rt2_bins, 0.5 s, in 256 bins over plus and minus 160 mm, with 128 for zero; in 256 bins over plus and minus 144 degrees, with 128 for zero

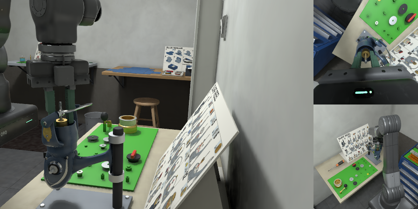R 477 -274 199, 0 0 -100, 71 70 1, 25. Base. Camera 747 -768 373, -13 96 -25, 99 15 5

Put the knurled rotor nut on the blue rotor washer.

0 128 129 129 128 128 113 211 128 128 128
